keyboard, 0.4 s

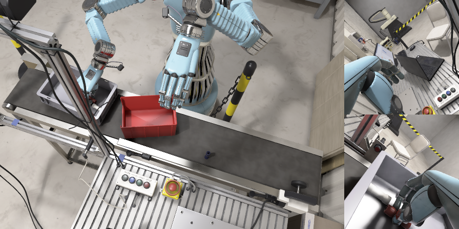R -344 1116 660, -7 100 4, -53 0 -85, 10, tips 16 74 126, 25 100 127, 6 100 127, -12 99 123, -28 97 106. L 22 714 468, 0 100 0, 31 0 95, 108, tips 16 -23 126, 25 -155 127, 6 -155 127, -11 -156 122, -28 -156 103. Camera 1917, 3 89 46, 100 -3 0

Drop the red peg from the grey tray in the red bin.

R> d36 r55 s8 k1 e1 l1 x10 ring 1 -1 0
